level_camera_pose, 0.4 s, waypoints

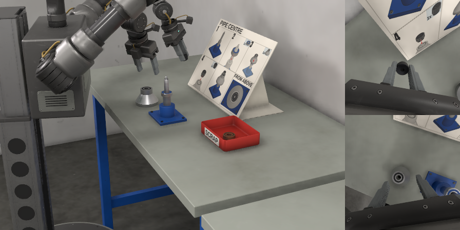R -103 613 1936, 19 94 29, 83 0 -56, 66. L 34 629 2160, 39 92 5, -39 21 -90, 28. Base. Camera 754, -1 38 92, 100 2 0
R474653734519594529583500444066 L508657790539592505461521410028 B500500500

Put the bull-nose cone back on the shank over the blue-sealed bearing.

R472663739519594528583500444066 L509657790539592505461521410019
